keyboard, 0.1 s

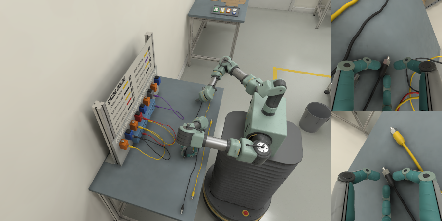R 253 1288 1288, 2 73 68, -2 68 -73, 31, tips 0 -24 132, 20 11 132, -20 11 132. L 75 1287 758, -44 73 -52, -47 -68 -56, 33, tips 0 25 132, 21 -11 132, -22 -11 132. Base. Camera 1299, -3 75 67, 100 3 0

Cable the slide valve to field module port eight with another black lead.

-
